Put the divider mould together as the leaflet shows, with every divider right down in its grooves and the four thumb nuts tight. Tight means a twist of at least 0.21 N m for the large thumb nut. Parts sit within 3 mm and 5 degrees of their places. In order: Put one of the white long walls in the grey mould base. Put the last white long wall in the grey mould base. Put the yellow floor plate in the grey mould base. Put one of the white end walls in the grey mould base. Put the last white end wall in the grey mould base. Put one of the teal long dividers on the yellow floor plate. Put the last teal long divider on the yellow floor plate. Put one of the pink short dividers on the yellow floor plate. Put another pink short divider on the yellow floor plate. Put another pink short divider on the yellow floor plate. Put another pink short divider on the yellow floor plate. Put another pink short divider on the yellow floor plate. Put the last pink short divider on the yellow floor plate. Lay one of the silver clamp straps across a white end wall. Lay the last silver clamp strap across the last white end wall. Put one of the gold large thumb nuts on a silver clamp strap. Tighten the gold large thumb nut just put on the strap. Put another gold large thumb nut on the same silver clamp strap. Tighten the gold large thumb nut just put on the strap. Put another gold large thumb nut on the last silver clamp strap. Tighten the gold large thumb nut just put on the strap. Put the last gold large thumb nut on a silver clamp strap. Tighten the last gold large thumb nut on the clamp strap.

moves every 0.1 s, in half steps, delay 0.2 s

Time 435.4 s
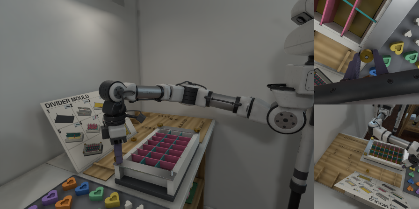C514 R466578380500600499518499402029e534534438

R498502500500614500500
R498502500500614500500
R498502500500614500500
R498502500500614500500
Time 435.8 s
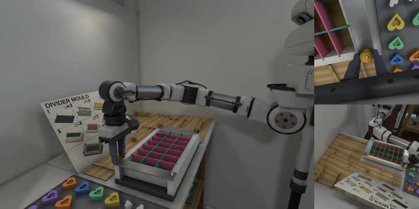C514 R466578380500600500442500419029e534533438

R500502502500614500500
R500502502500616500500
R500502502500616500500e500496502
R500502500500614500500
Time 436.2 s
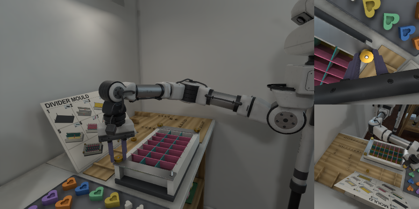C514 R466578380500600500401500487029e534531438

R500500500500614500500
R500500500500614500500
R500500500500614500500
R500502500500614500500
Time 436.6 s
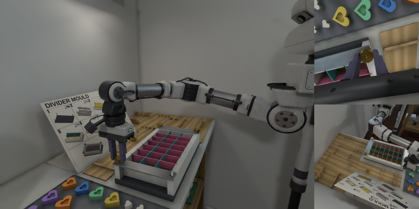C514 R465578380499600500423500563029e534529438

R500502500500616500500
R500502500500616500500
R500500500500614500500
R500500500500614500500
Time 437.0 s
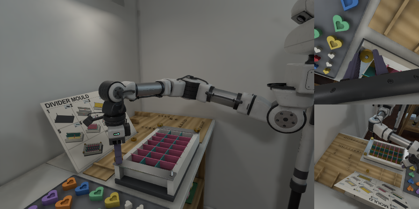C514 R465578380500600500493500600028e535526438

R500500500500616500500
R500500500500616500492
R500500500500616500500
R500500500500616500492
